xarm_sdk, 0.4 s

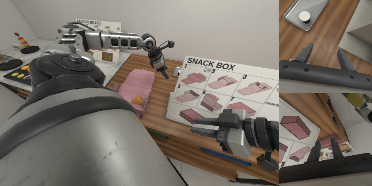R 318 58 968, -20 64 -74, -96 -29 0, 30. L 469 353 949, 50 -30 -81, -60 -79 -8, 70. Base. Head 56 49. Camera 84 65 1287, 37 54 -76, 83 -56 0
right.set_servo_cartesian([318.4, 58.2, 968.0, 179.9, 41.9, -73.0])
right.set_gripper_position(229)
left.set_servo_cartesian([469.2, 352.5, 949.5, -174.1, -35.4, -40.7])
left.set_gripper_position(542)
base.move(0.0, 0.0, 0.0)
head.move(56.0, 49.2)

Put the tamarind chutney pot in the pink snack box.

right.set_servo_cartesian([318.4, 58.2, 968.0, 179.8, 41.9, -73.0])
left.set_servo_cartesian([577.4, 359.1, 935.5, -175.2, -36.9, -29.4])
left.set_gripper_position(519)
base.move(-0.1, 0.0, 0.0)
